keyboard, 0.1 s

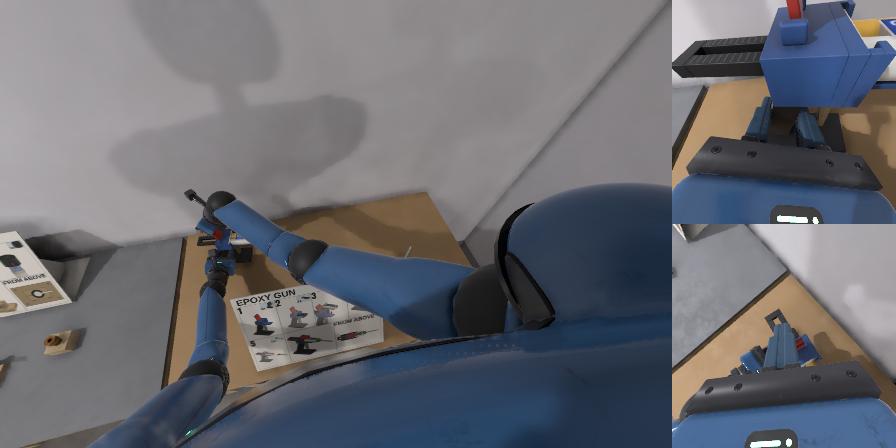R -441 685 457, -59 79 19, 30 0 95, 0. L -436 844 454, -20 41 89, 96 27 10, 34. Base. Camera 903, 0 82 57, 100 0 0

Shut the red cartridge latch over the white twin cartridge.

R> d2 L> x33
